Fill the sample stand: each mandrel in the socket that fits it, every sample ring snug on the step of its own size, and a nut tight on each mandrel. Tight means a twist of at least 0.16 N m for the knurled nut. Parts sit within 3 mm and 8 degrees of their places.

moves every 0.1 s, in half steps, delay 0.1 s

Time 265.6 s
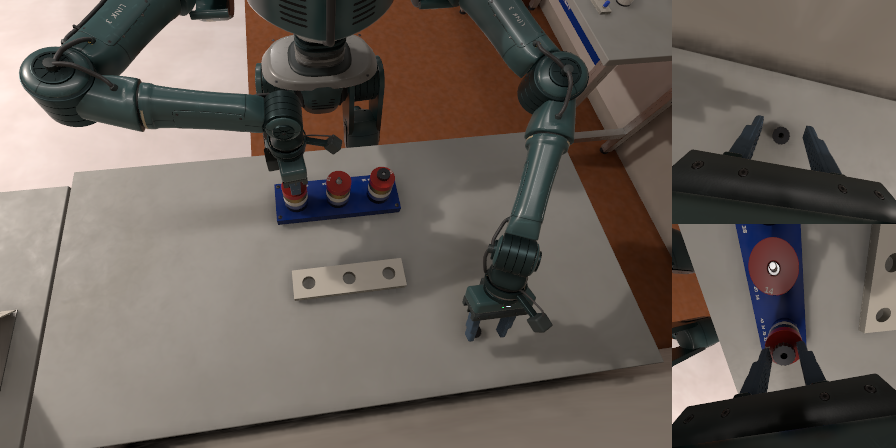C567 R481675344500600500543500410036e408604342 L579690265506587451401500489056e596618362

R500500500498390498500
R500500500500392500500
R500500500500392500500
R500500500498390500500e504486498
R500500500498390500500
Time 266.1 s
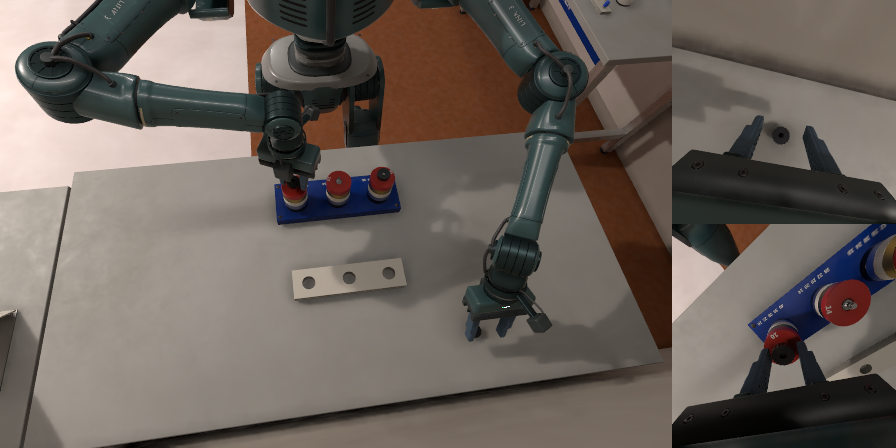C567 R481675344500600500600500491036e408601342 L579690265506587451401500489056e595618362

R500500500500390500500
R500500500500390500500
R500500500498398500500
R500500502498436500500
R500500500500478500500
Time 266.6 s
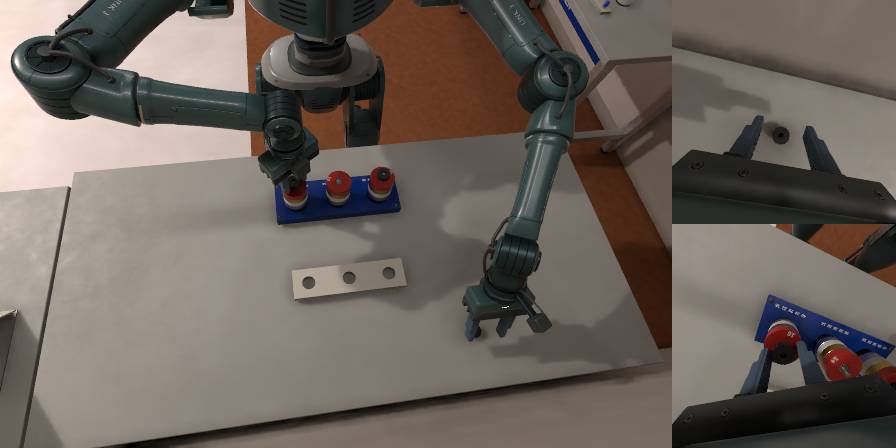C567 R481675344500600500569500572036e409600342 L579690265506587451401500489056e595618362

hold
R500500500500500500487
hold
hold
hold
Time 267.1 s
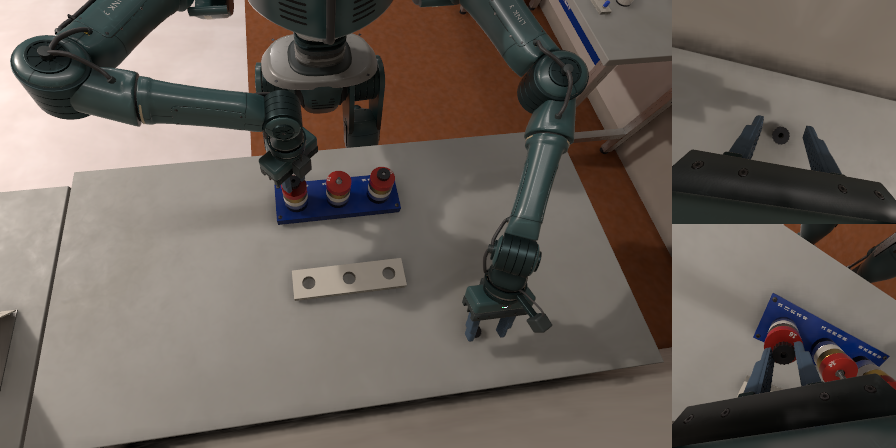C567 R481675344500600500568500573029e409600342 L579690265506587451401500489056e595618362

R500500500500500500493
R500500500500500500504
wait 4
R500500500500548500500
R500500500502594500500e502500500
R500500500502608500500
R500500502502608500500
R502500502502610500500
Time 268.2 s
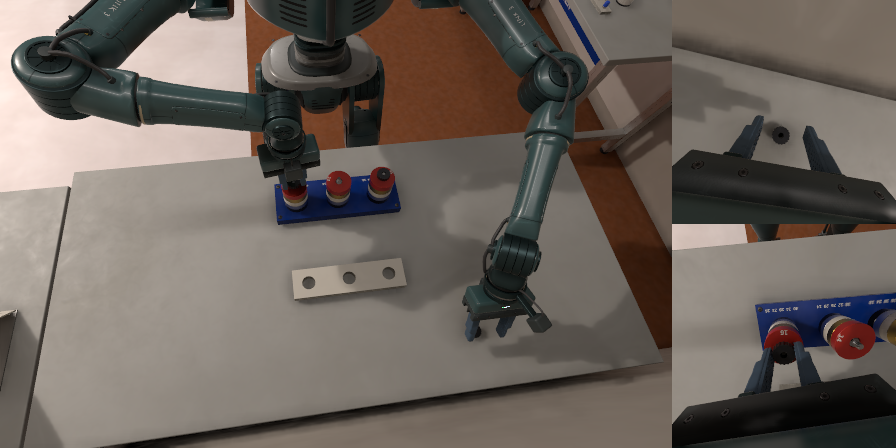C567 R481675344500600500600500506029e409601342 L579690265506587451401500489056e595618362

R502500500502610500500
R502500500502610500500
R502500500502606498500
R500500500500580498500e498502502
R500500500500552500500
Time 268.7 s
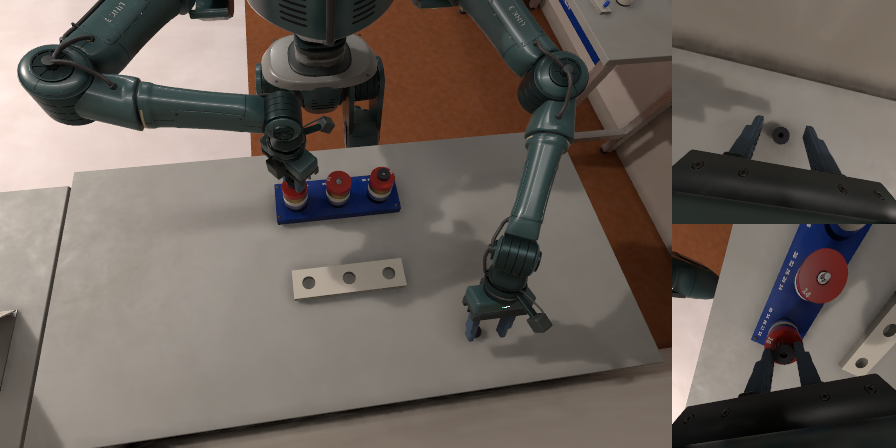C567 R481675344500600500563500423029e408603342 L579690265506587451401500489056e595618362

R502500500500538500500
R502500500500536500500
R502500500500536500500
R502500500500542500500
R500500500502568500500
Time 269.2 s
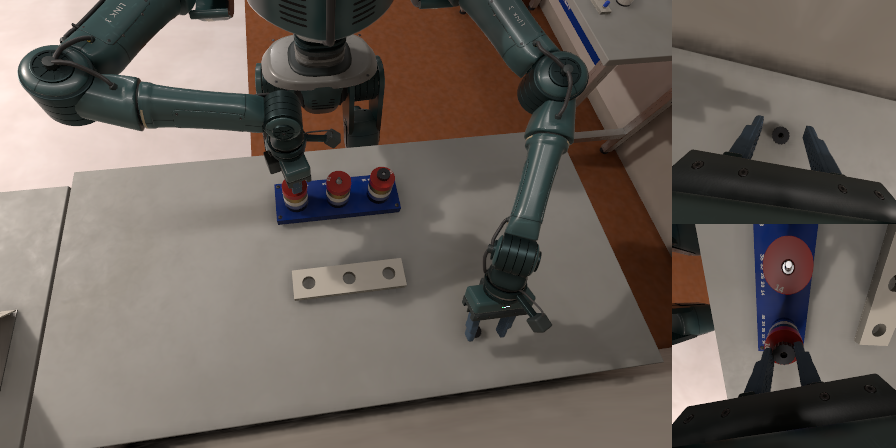C567 R481675344499600500535500406029e408604342 L579690265506587451401500489056e595618362

R500500500502594498500
R500500500502606498500e500504502
R502500500502604500500
R502500500502580500500
R502500500502552500500
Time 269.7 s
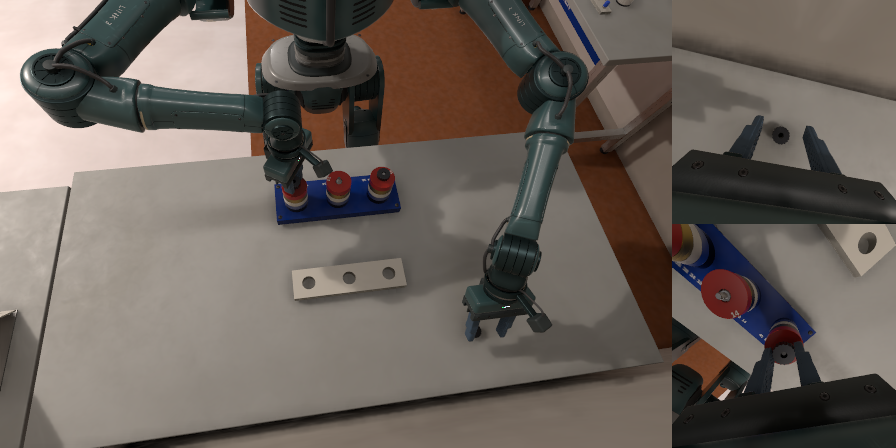C567 R481675344500600500451500413029e407605343 L579690265506587451401500489056e596618362

R502500500502538500500
R502500500500536500500
R502500500500536498500
R500500500502542498500
R500500500502568498500
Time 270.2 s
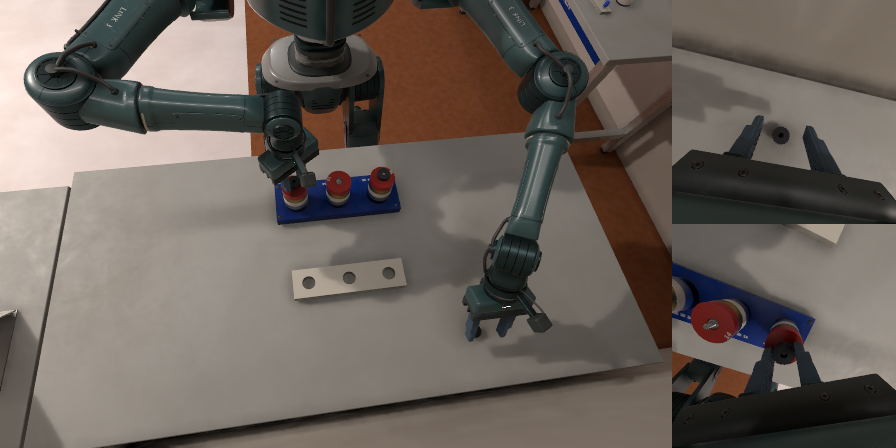C567 R481675344500600500422500438029e407607343 L579690265506587451401500489056e596618362

R502500500502594500500
R502500500502606500500e502506500
R502500500502610498500
R502500500500610498500
R502500500500610500500
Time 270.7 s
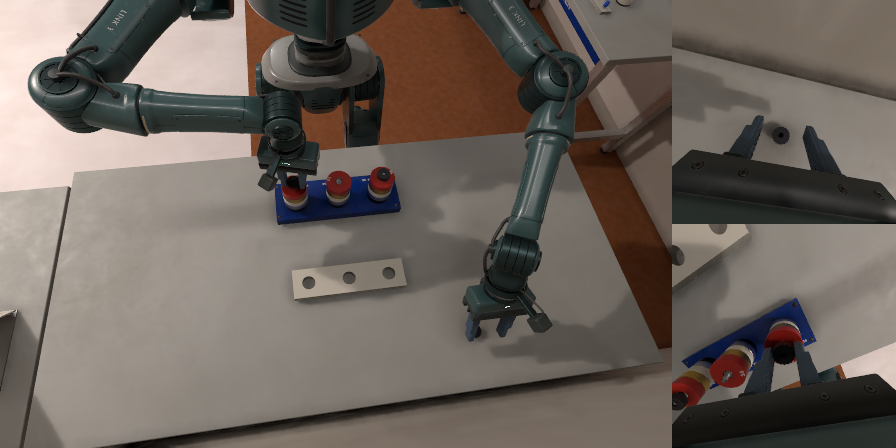C567 R481675344500600500406500534029e407610343 L579690265506587451401500489056e595618362

R500500498502610500500
R500500498502602498500e496508503
R500500500500564498500
R500500500500524500500
R500500500500504500500
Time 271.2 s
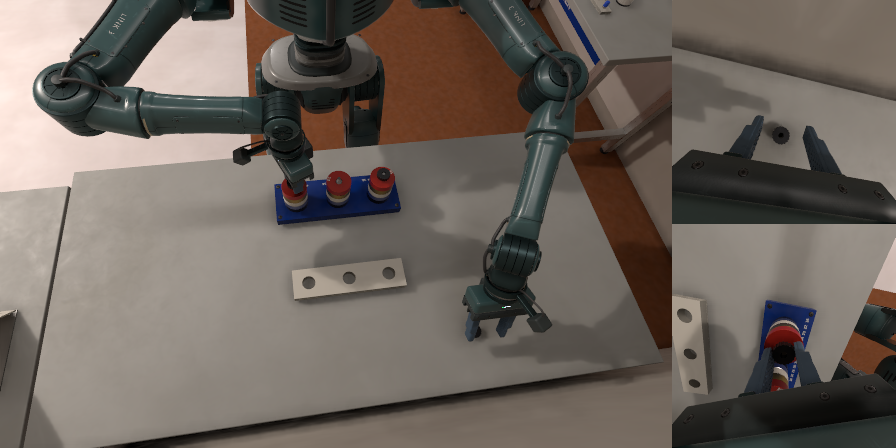C567 R481676344500600500450500587029e406612344 L579690265506587451401500489056e595618362

hold
R500500500500500500510
R500500500500500500507
hold
R500500500
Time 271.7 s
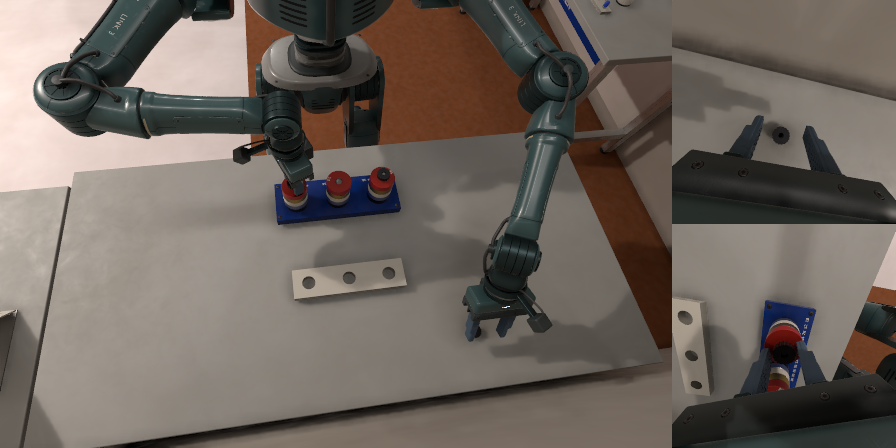C567 R481676344500600500450500587036e406612344 L579690265506587451401500489056e595618362

R500500500500492500500
R500500500500454500500
R500500500498412500500
R500500500498394500500
R500500500498390500500e504482497
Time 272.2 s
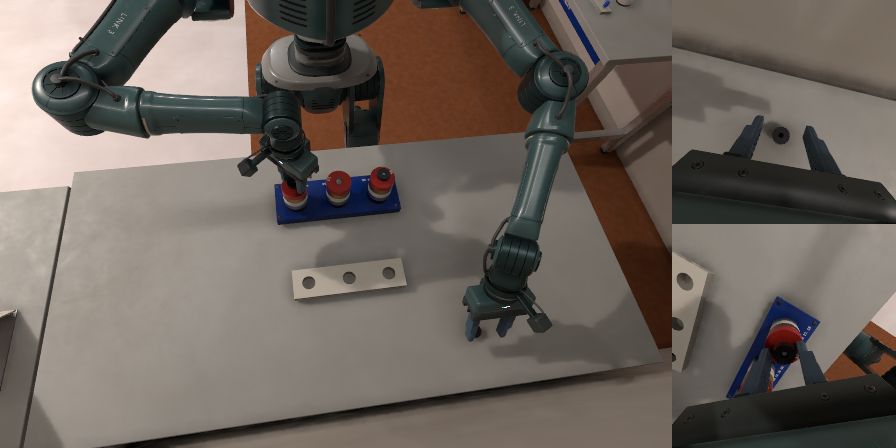C567 R481676344500600500412500548036e406611344 L579690265506587451401500489056e595618362

R500500500500390500500
R500500500500390500500
R500500500498390500500
R500500500498390500500
R500500500498390500500e500484498
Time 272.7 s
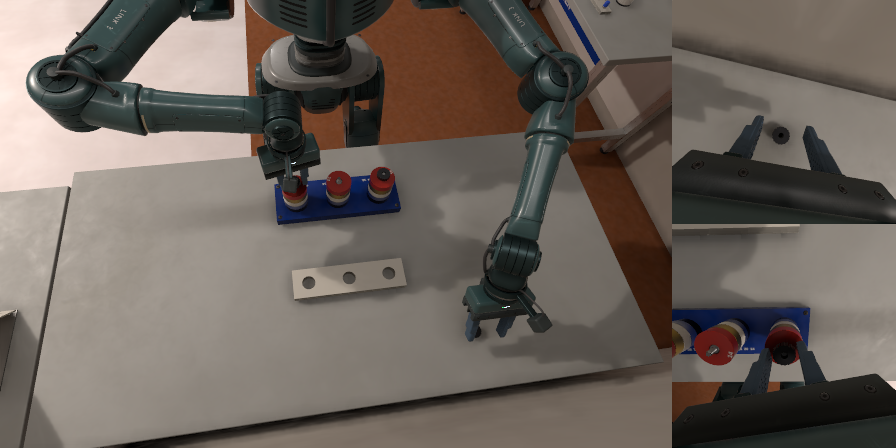C567 R481676344500600500414500448036e407608343 L579690265506587451401500489056e596618362

R500500500500390500500
R500500500500390500500
R502500500498390498500
R500500500498390498500e500488500
R500500500498390500500
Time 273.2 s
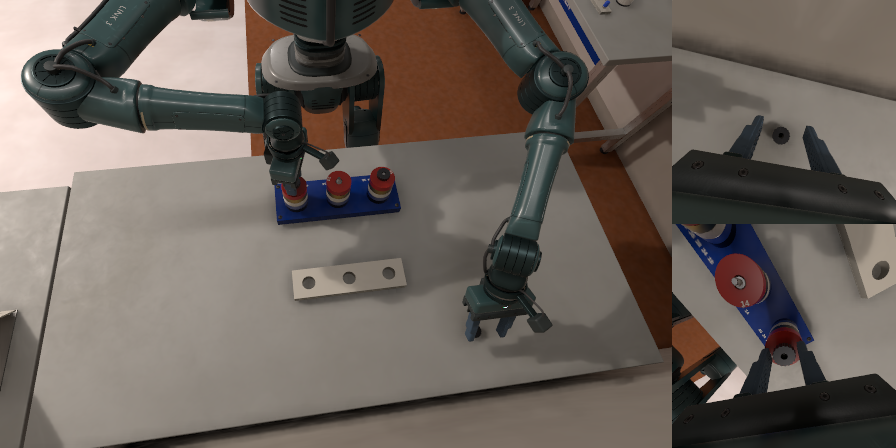C567 R481676344500600500502500400036e408605343 L579690265506587451401500489056e595618362

R500500500498390500500
R500500500500390500500
R500500500500390500500
R500500500498390500500e502486496
R500500500498390500500
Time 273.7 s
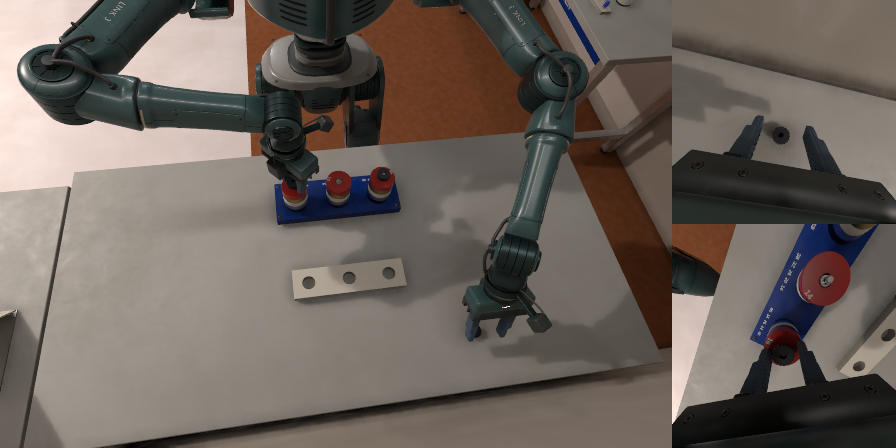C567 R481676344500600500587500451036e408602342 L579690265506587451401500489056e595618362

R500500500498390500500
R500500500498390500500
R500500500500390500500
R500500500500390500500e506488499
R500500500498398500500
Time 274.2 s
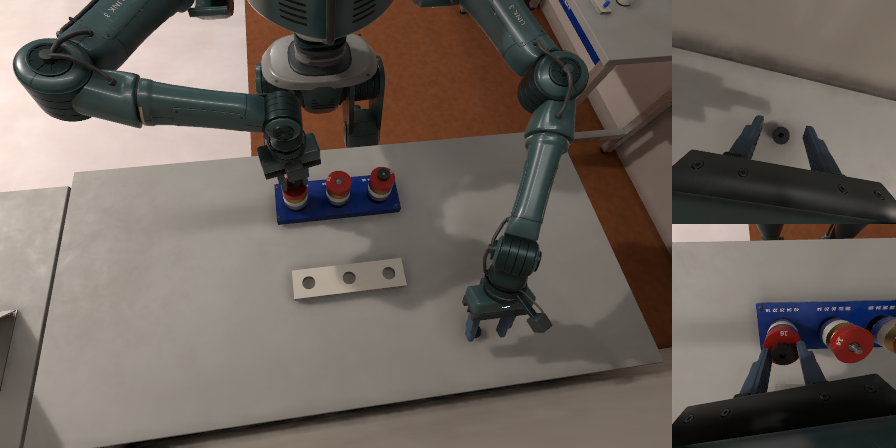C567 R481676344500600500586500551036e409600342 L579690265505587451401500489056e595618362

R500498500498436500500
hold
hold
R500500500500500500487
hold
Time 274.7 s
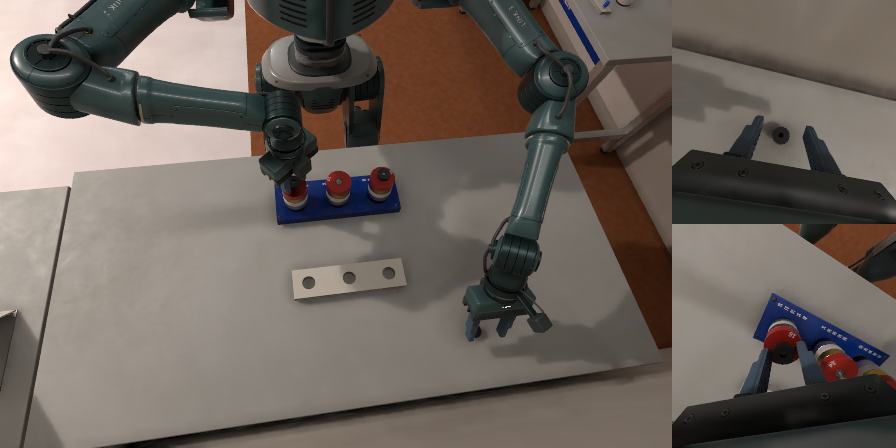C567 R481675344500600500568500573031e409599342 L579690265506587451401500489056e596618362

hold
hold
hold
R500500500500500500493
R500500500500500500504
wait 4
R500500500502546500500
R500500500502594500500
R500500502502610500500
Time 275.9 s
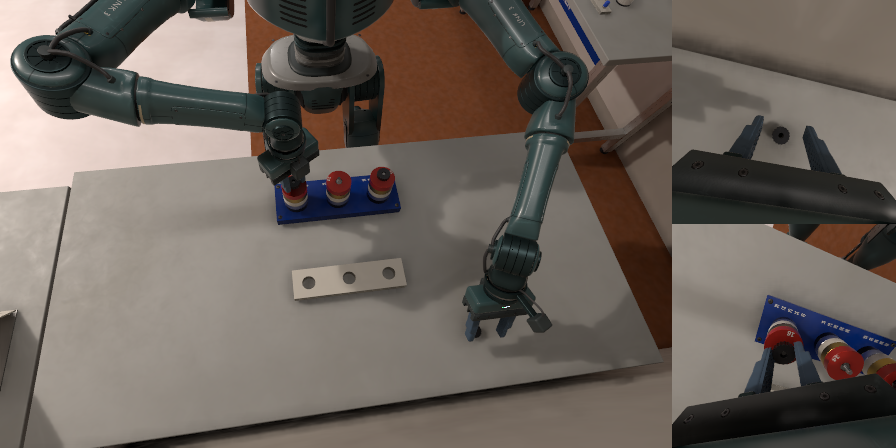C567 R481675344500600500589500546028e409600342 L579690265506587451401500489056e596618362

R500500502502604500500e502502500
R502500500502578500500
R502500500500552500500
R502500502500540500500
R500500502500536500500
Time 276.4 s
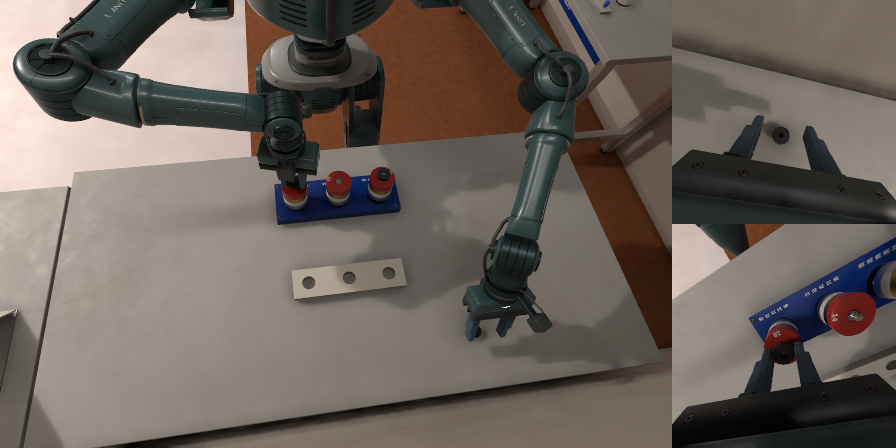C567 R481675344500600500598500480028e409601342 L579690265506587451401500489056e595618362

R500500500502536500500
R500500500502542498500
R502500502500566500500
R502500502500594500500
R502500500502608500500
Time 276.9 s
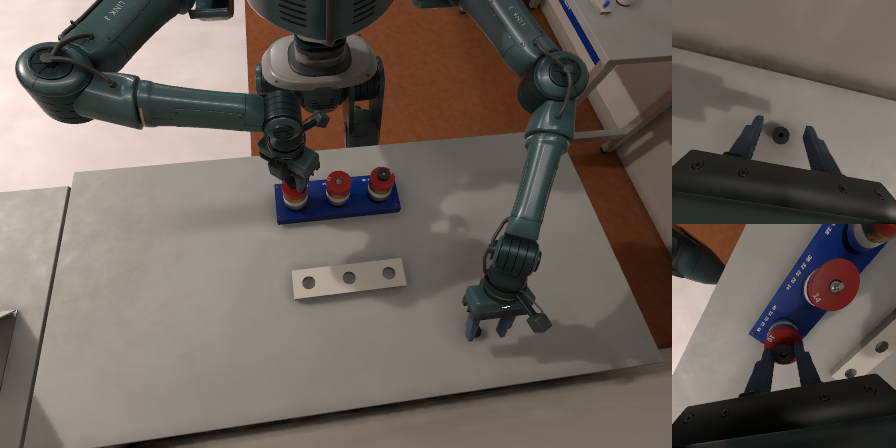C567 R481675344500600499578500438028e408602342 L579690265506587451401500489056e595618362

R500502500502604498500e498506502
R500502500502578498500
R502500500502552500500
R502500500502540500500
R502500500500536500500
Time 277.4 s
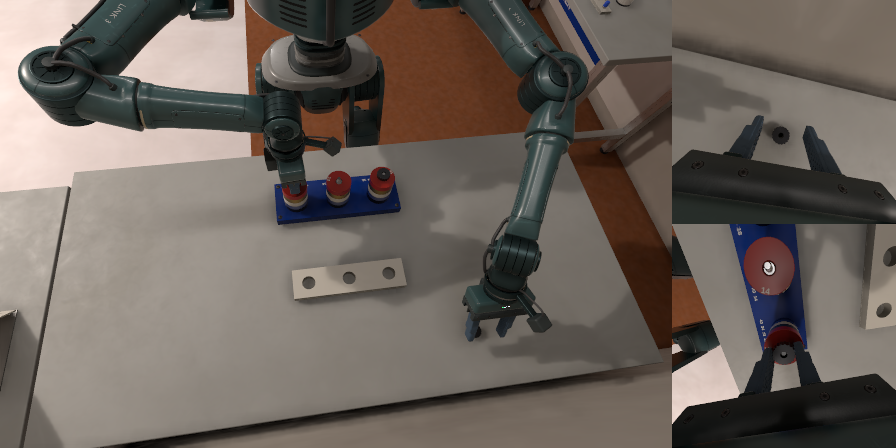C567 R481676344500600500511500401028e408604342 L579690265506587451401500489056e596618362

R502500500500536500500
R502500500502540500500
R500500500502566498500
R500500500502594498500
R502500500502608500500e500504500
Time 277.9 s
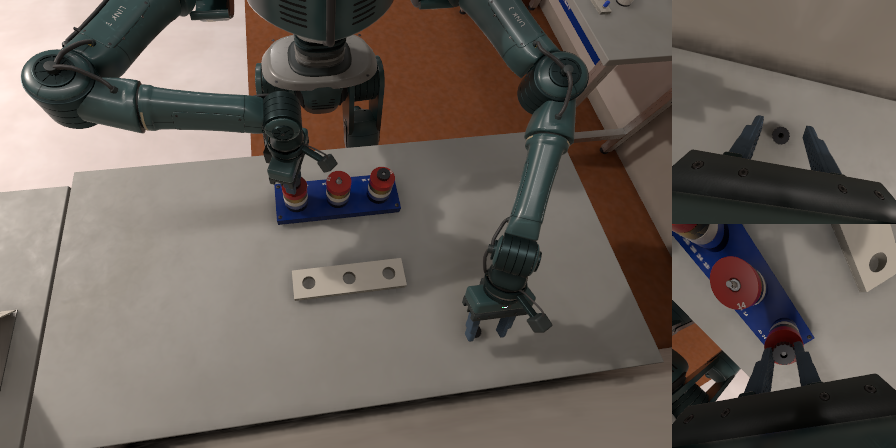C567 R481676344500600500456500410028e407607343 L579690265506587451401500489056e596618362

R502500500502610500500
R502500500502610500500
R502500500502610498500
R502500500500610498500
R502500500500610500500e496510502
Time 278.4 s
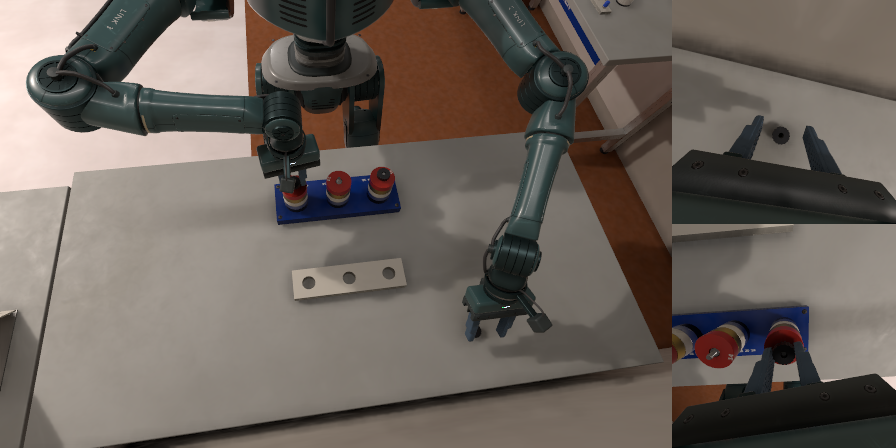C567 R481676344500600500400500493028e407609343 L579690265506587451401500489056e595618362

R502500498502610500500
R502500498502610498500
R500500500500610498500e496508503
R500500500500604500500
R500500500502564500500
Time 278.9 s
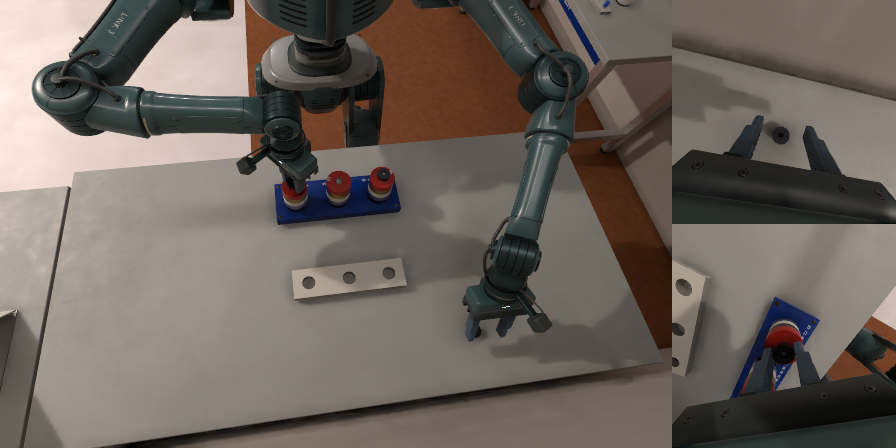C567 R481676344500600499442500581028e407612344 L579690265506587451401500489056e595618362

R500500500502522500500
R500500500
hold
R500500500500500500510
R500500500500500500507
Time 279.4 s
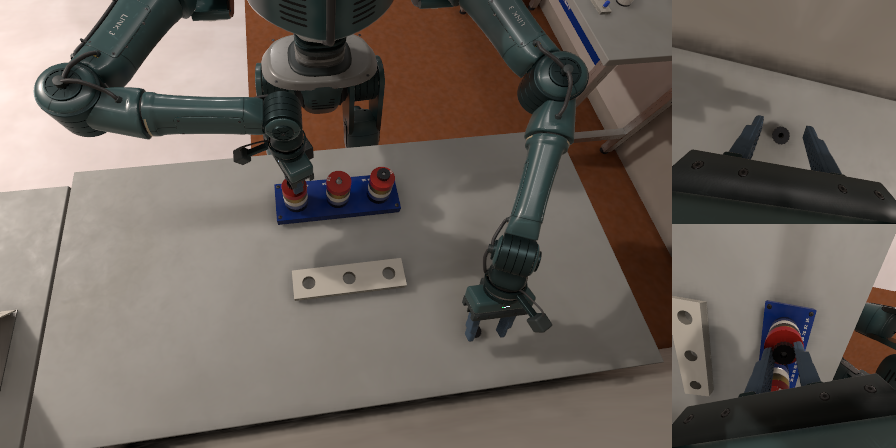C567 R481676344500600500450500587029e407612344 L579690265506587451401500489056e595618362

hold
hold
R500500500500492500500
R500500500500454500500
R500500500500412500500
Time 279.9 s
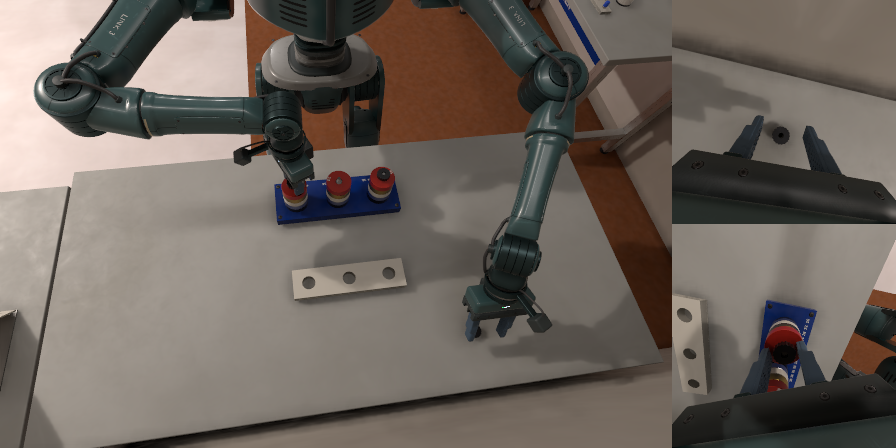C567 R481676344500600500438500578035e407612344 L579690265506587451401500489056e595618362

R500500500498394500500
R500500500498390498500e502484498
R500500500500390500500
R500500500498390500500
R502500500498390500500
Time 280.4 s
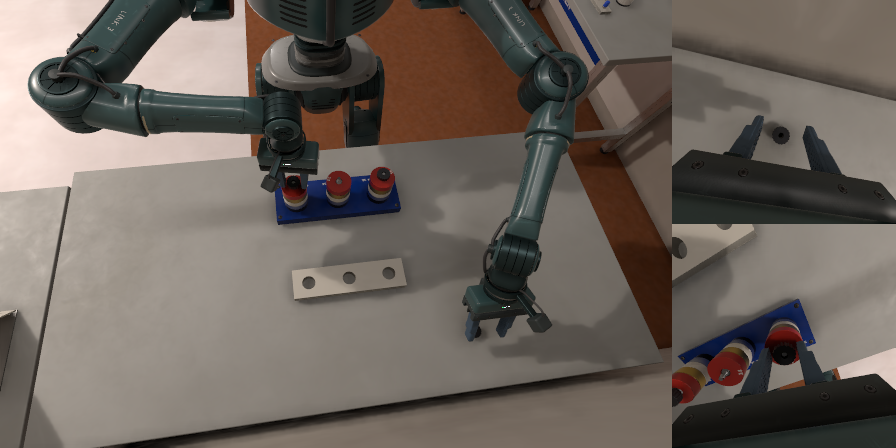C567 R481676344500600500401500487035e407609343 L579690265506587451401500489056e596618362

R500500500498390500500e502488498
R500500500500390500500
R500500500500390500500
R500500500500390500500e500488498
R500500500498390500500
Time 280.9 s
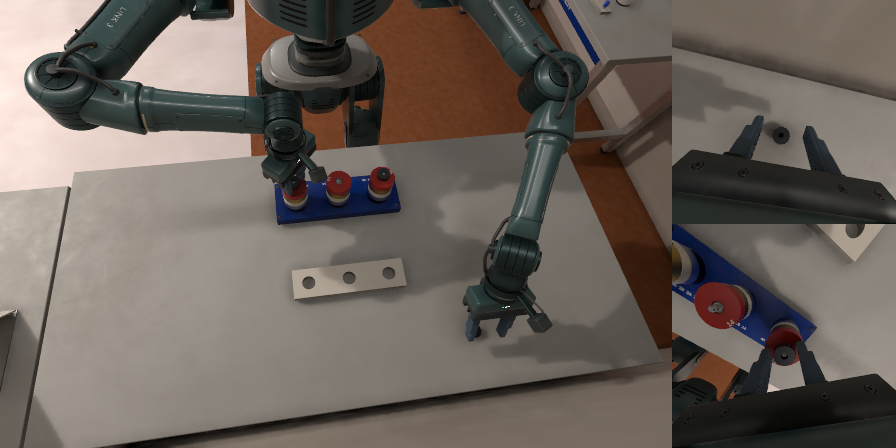C567 R481676344500600500461500408035e408606343 L579690265505587451401500489056e595618362

R500500500498390498500
R500500502500390500500e502488498
R500500500500390500500
R500500498498390500500
R498500500498392500500e502490498
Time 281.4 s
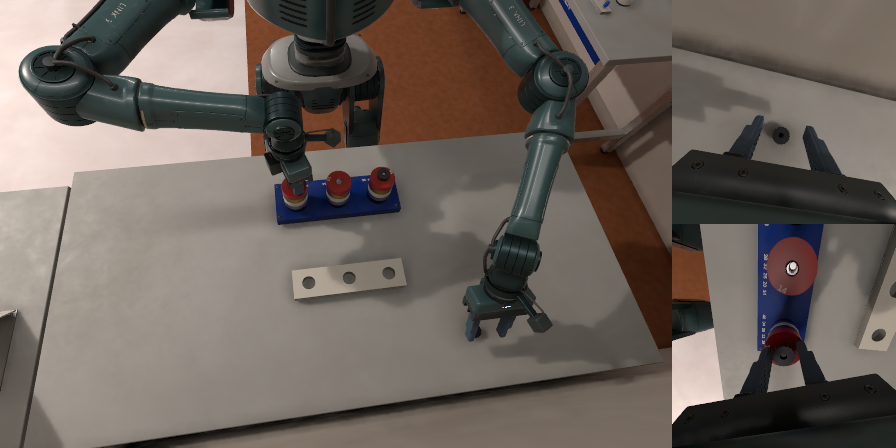C567 R481676344500600500560500420035e408604342 L579690265506587451401500489056e595618362

R500500502498390500500
R500500500500390500500
R500500500500390500500e504486498
R500500500500390500500
R500500500498390500500
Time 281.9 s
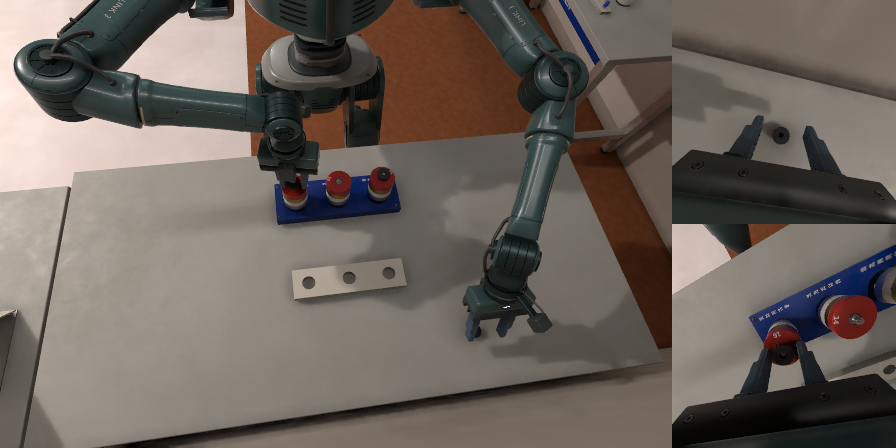C567 R481676344500600500599500512035e409600342 L579690265506587451401500489056e595618362

R500500500498390500500
R500500500500398500500
R500500500500436500500
hold
hold
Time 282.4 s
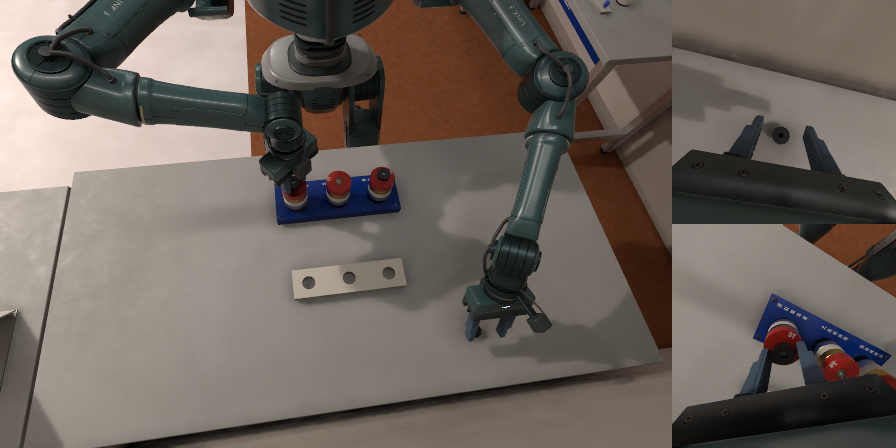C567 R481676344500600500568500573035e409600342 L579690265505587451401500489056e595618362

R500500500500500500487
hold
hold
hold
hold
R500500500500500500493
R500500500500500500504
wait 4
R502500500500546500500
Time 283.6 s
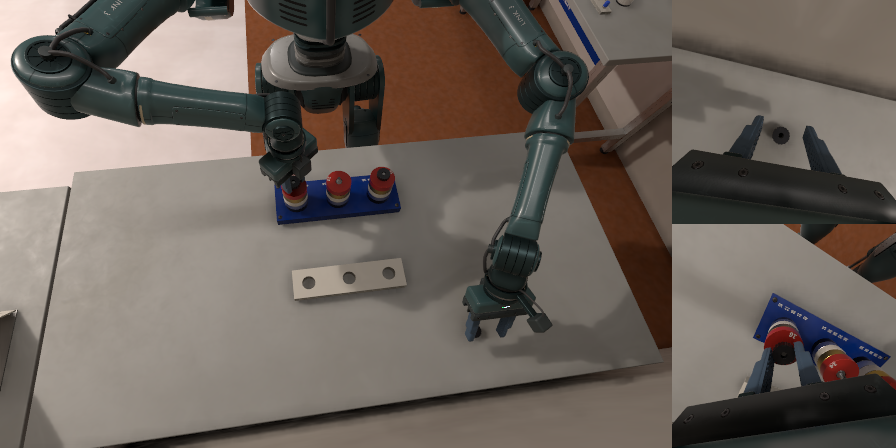C567 R481676344500600500568500573029e409600342 L579690265506587451401500489056e595618362

R502500500502594500500e498500500
R500500500502610500500
R500500502502610500500
R502500502502610500500
R502500500502610498500
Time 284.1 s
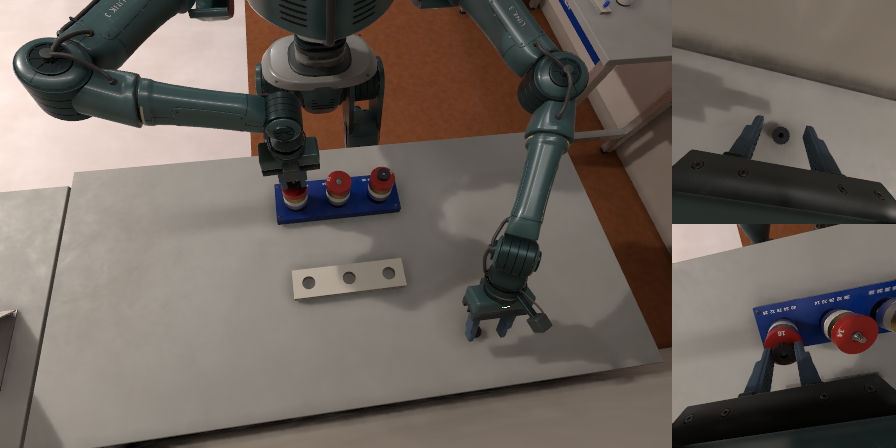C567 R481676344499600500600501495029e409601342 L579690265506587451401500489056e595618362

R502500500500610498500
R502500500500610500500e498504500
R502500500502610500500
R502500500502610498500
R500500500500610498500
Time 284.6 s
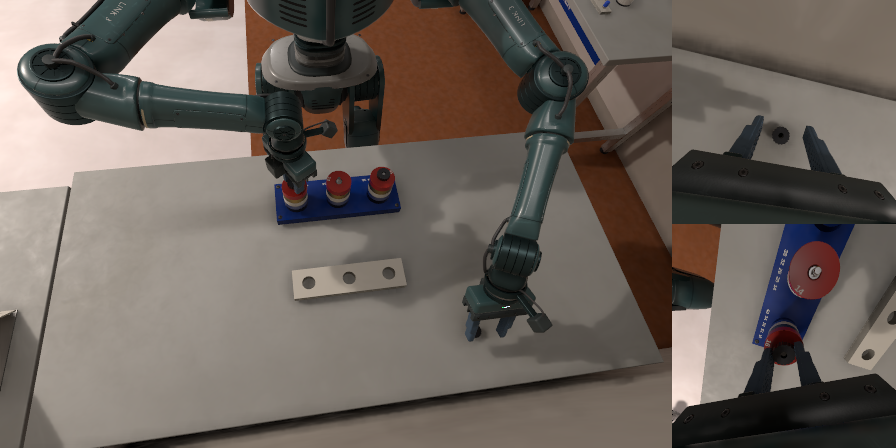C567 R481676344499600500546500411029e408604342 L579690265506587451401500489056e595618362

R500500500500610500500e496510502
R502500500502610500500
R502500500502610500500
R502500500502610498500e498506502
R502500500502610498500
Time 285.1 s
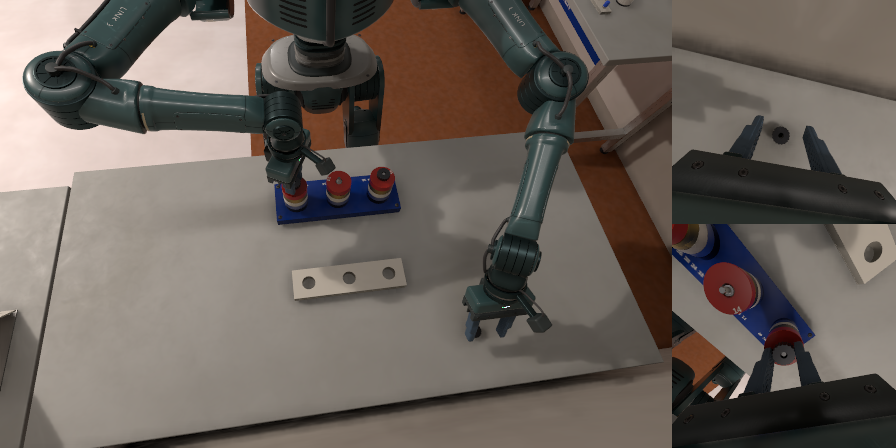C567 R481676344499600499447499415029e407607343 L579690265506587451401500489056e596618362

R502500500502610498500
R502500500502610498500
R502500500502610498500e500510502
R502500500502610498500
R502500500502610498500
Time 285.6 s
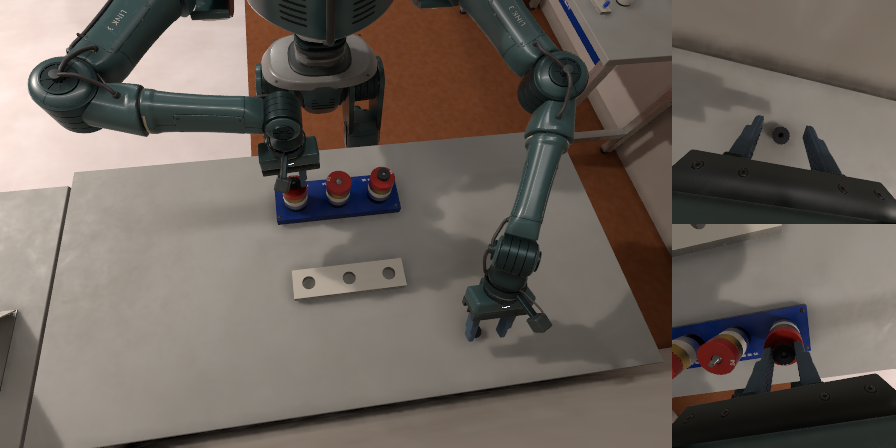C567 R481676344499600499400499503029e407610343 L579690265505587451401500489056e595618362

R502500500502610498500
R502500500502610498500e500508502
R500500500502604500500
R500500500500564500500
R500500500500522500500
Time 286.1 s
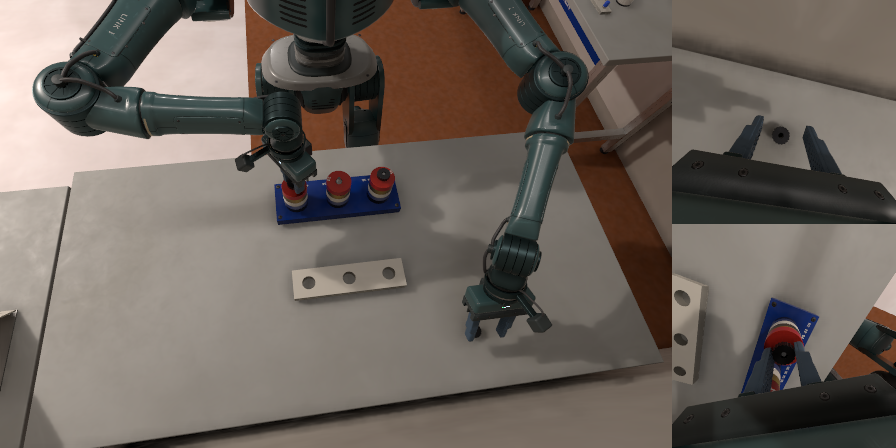C567 R481676344500600500447500585029e407612344 L579690265506587451401500489056e596618362

hold
hold
R500500500500500500510
R500500500500500500507
hold
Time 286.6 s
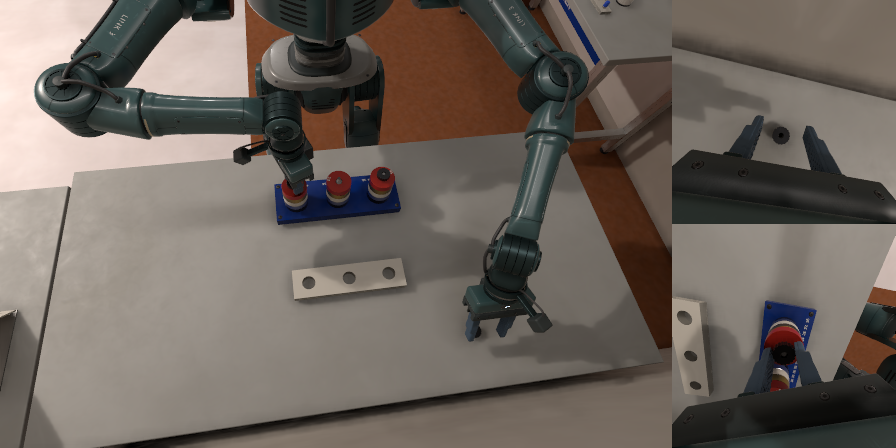C567 R481676344500600500450500587036e407613344 L579690265506587451401500489056e596618362

hold
R500500500500476500500
R500500500500432500500
R500500500500402500500
R500500500498394500500e500486498
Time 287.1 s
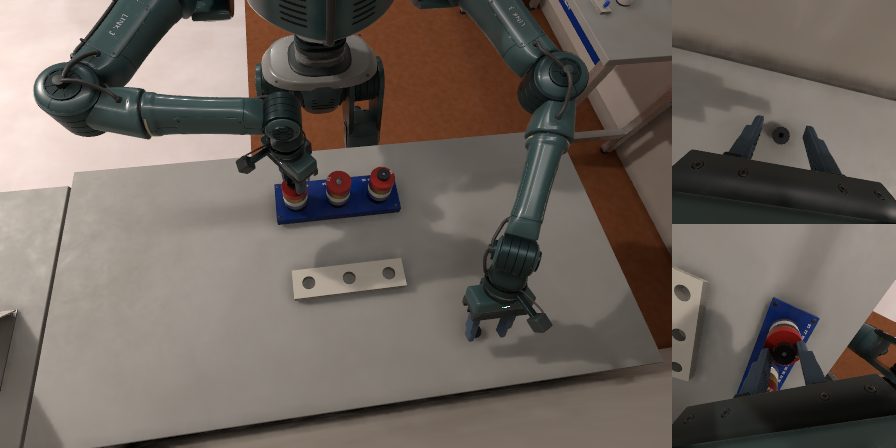C567 R481676344500600500418500557036e407612343 L579690265506587451401500489056e596618362

R500500500498394500500
R500500500500394500500
R500500500500392500500
R500500500498392500500e500486498
R502500500498394500500
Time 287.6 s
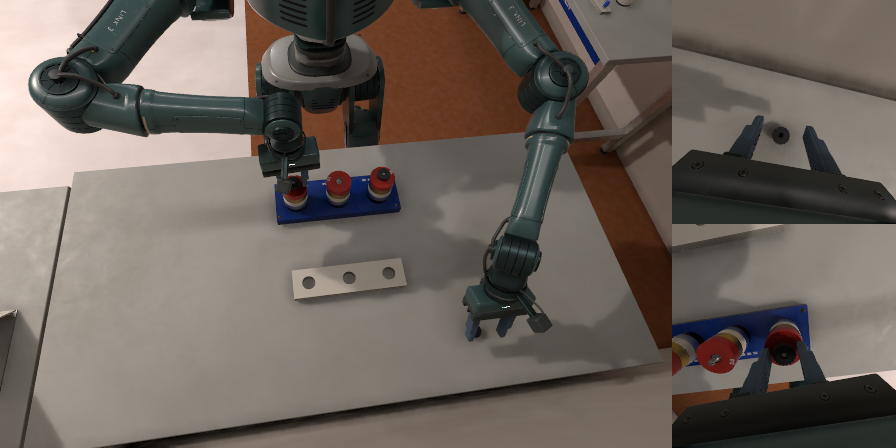C567 R481676344500600500408500461036e407608343 L579690265506587451401500489056e595618362

R502500500498394500500
R500500500500392500500
R498500500500392500500e502484498
R500500500500392498500
R500498500498394500500
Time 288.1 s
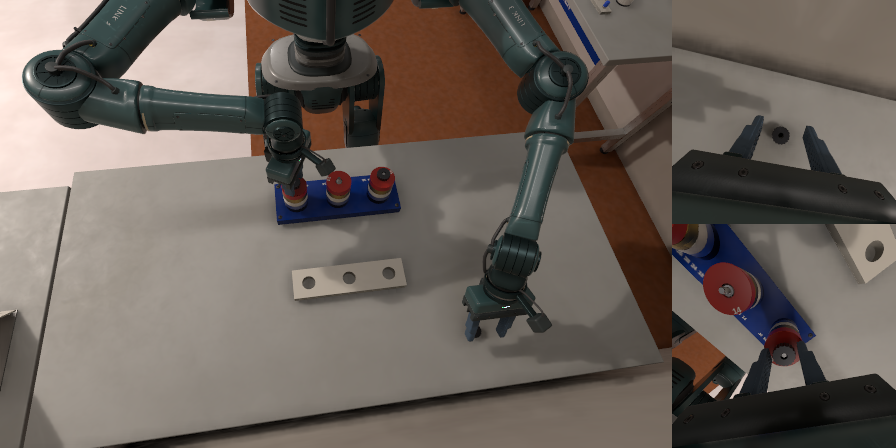C567 R481676344500600500475500403036e408606342 L579690265505587451401500489056e595618362

R500500500498394500500
R500500500500392500500
R500500500500392500500e500486498
R500500500498394500500
R500500500498394500500
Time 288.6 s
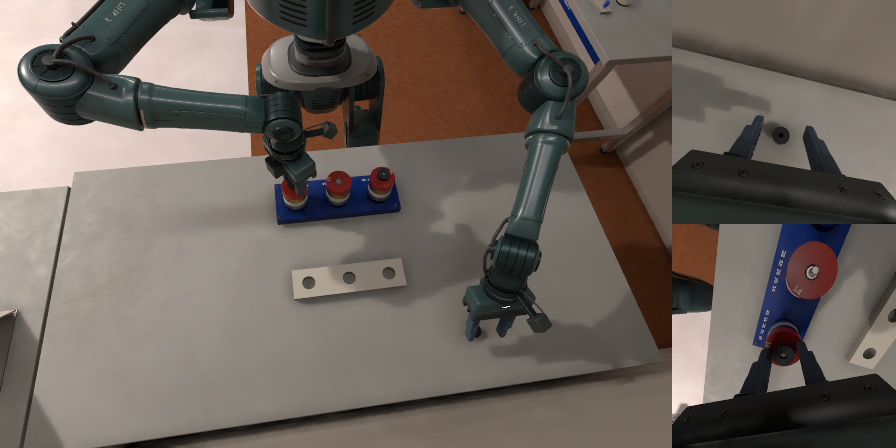C567 R481676344500600500576500435036e408603342 L579690265506587451401500489056e595618362

R500500500500392500500
R500500500500392500500e504486498
R500500500498394500500
R500500500498394500500
R500500500500392500500
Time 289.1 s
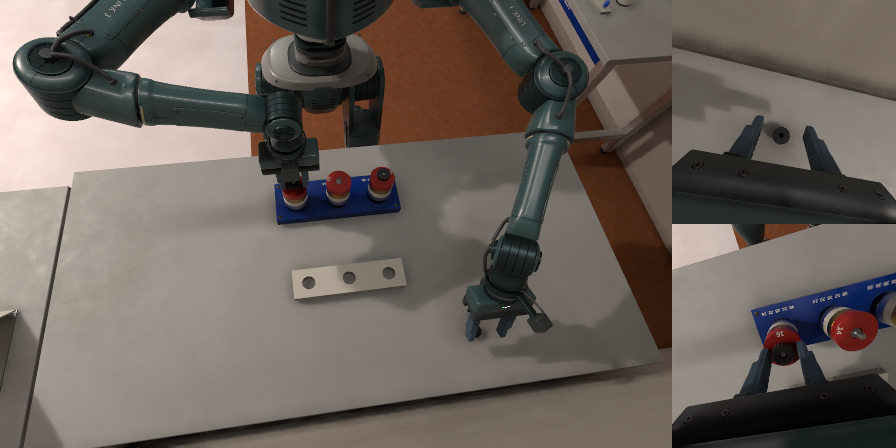C567 R481676344500600499595500531036e409600342 L579690265506587451401500489056e595618362

R500500500500392500500
R500500500498394500500e506486499
R500500500498418500500
R500500500500460500500
hold
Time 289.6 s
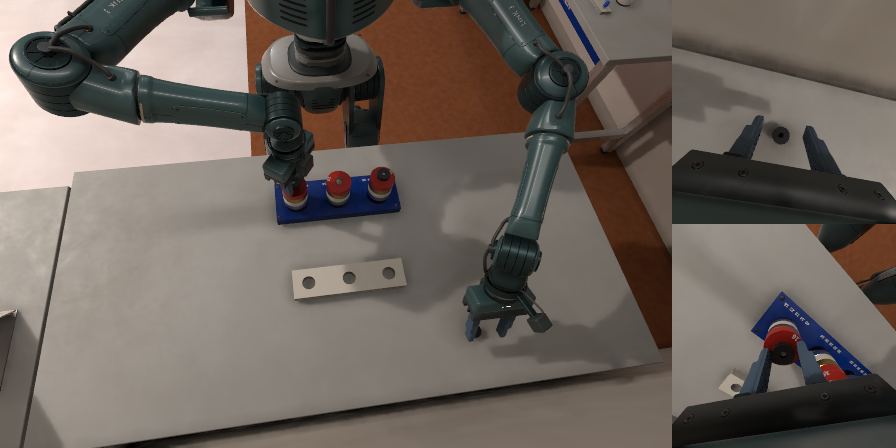C567 R481676344500600500546500589036e410598342 L579690265505587451401500489056e595618362

hold
R500500500500500500486
hold
hold
hold
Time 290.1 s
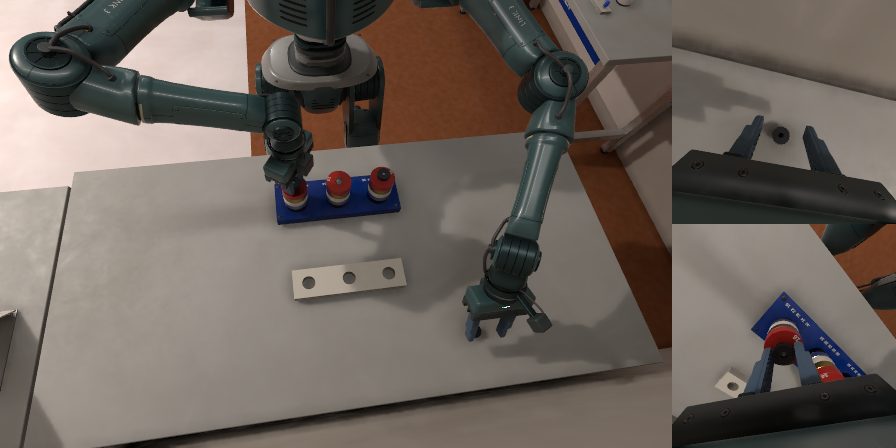C567 R481676344500600500545500589029e409598342 L579690265506587451401500489056e595618362

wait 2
R500500500500546500504
R500500500500592500500
R500500500502606500500
R500500500502608500500
R502500502502608500500
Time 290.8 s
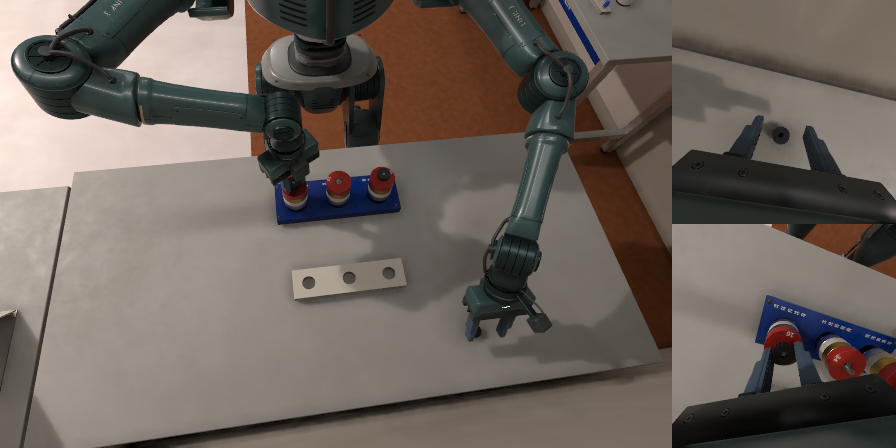C567 R481676344500600500590500544029e409601342 L579690265506587451401500489056e595618362

R502500502502608500500e500504500
R502500502502608498500
R502500502502608498500
R502500500502608498500
R502500500502608500500
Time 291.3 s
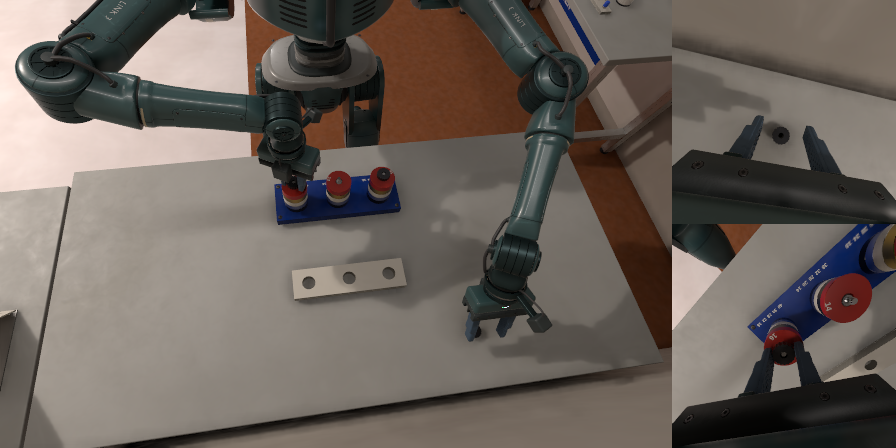C567 R481676344500600500584500446029e408603342 L579690265506587451401500489056e596618362

R502500500502608500500e500504500
R502500500502608500500
R502500500500610498500
R500500500500610498500
R502500500502608498500
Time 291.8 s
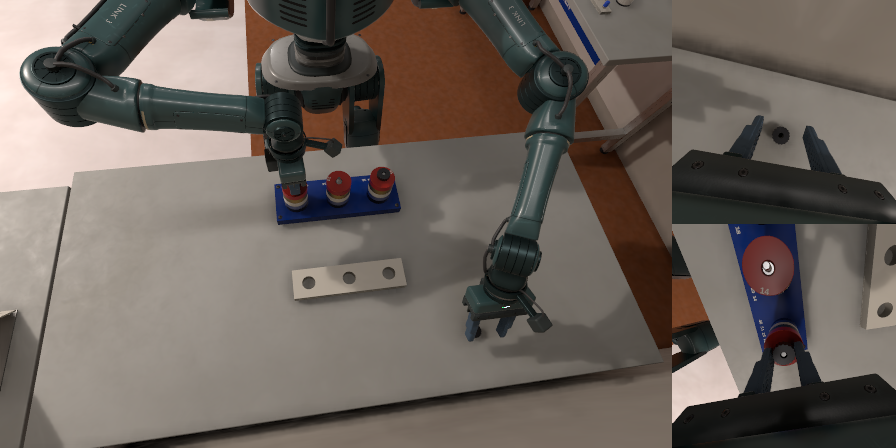C567 R481676344500600499497499400029e408606343 L579690265506587451401500489056e595618362

R502500500502608500500e498504500
R502500500502608500500
R502500500502608498500
R502500500502608498500
R502500500502608498500
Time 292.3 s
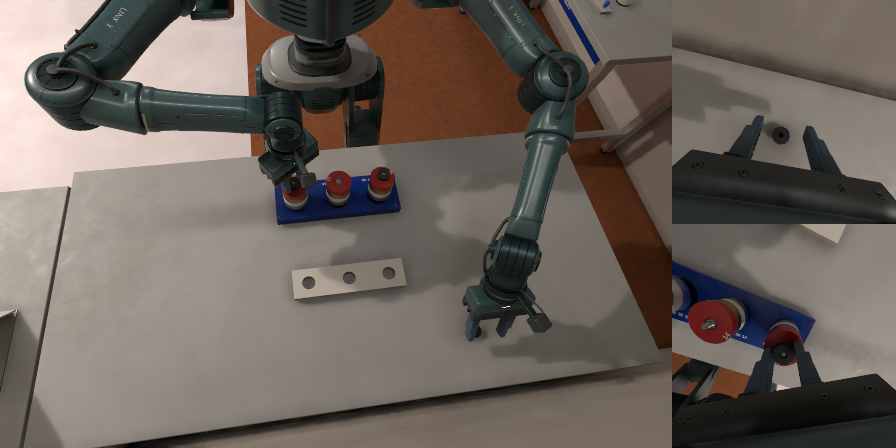C567 R481676344500600499413499450029e407608343 L579690265506587451401500489056e595618362

R502500500502608498500e500508502
R502500500502608498500
R502500500502608498500
R502500498502604498500
R500500498500586500500
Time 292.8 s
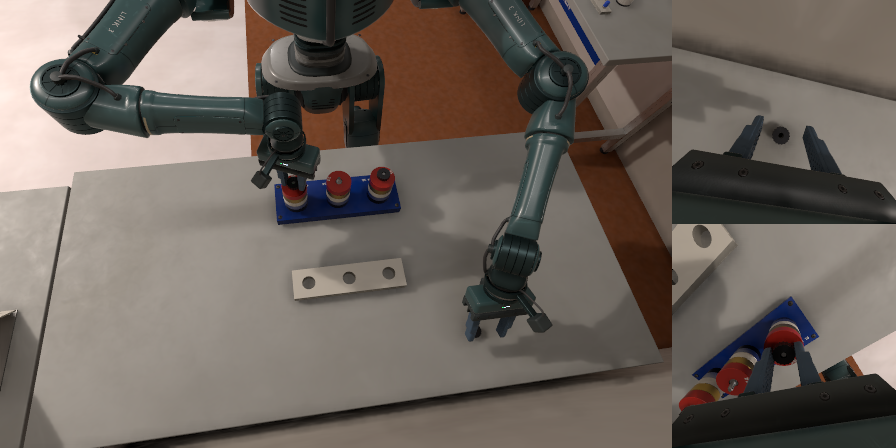C567 R481676344500600500408500539029e407611343 L579690265506587451401500489056e595618362

R500500498500564500500
R500500500500536500500
hold
hold
R502500500500500500510
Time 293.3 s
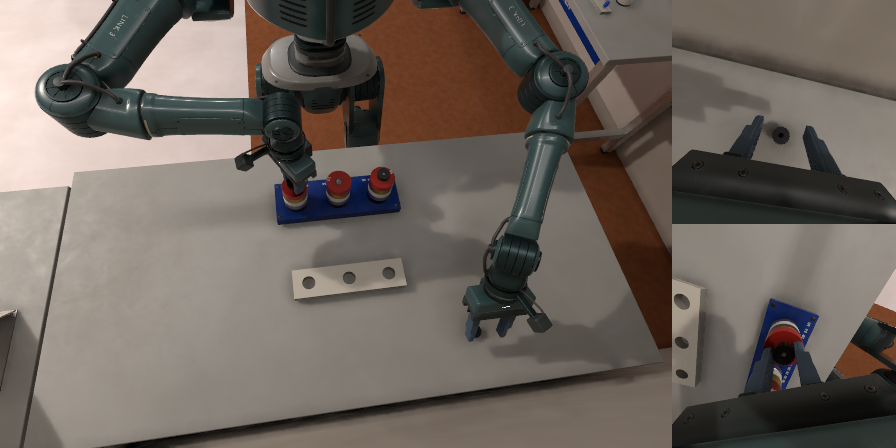C567 R481676344500600500437500578028e406613344 L579690265506587451401500489056e595618362

R502500500500500500507
hold
hold
R498500500500494500500
R498500500500466500500e498492500
